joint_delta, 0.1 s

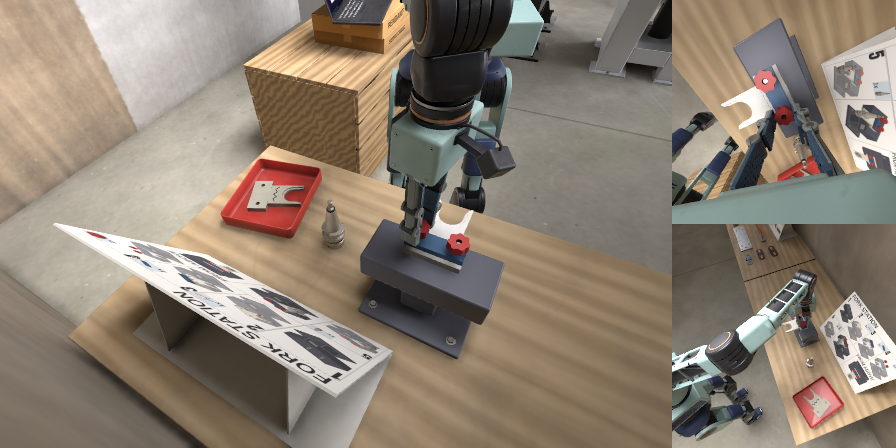R joints 38 69 65 62 121 -80 140, 661 -118 183, 0 0 -100, 83 -56 0, 30. Torso joints 437. Camera 1001 -170 579, -63 -13 -76, -13 99 -7

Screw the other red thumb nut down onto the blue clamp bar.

R495491483505510510607510
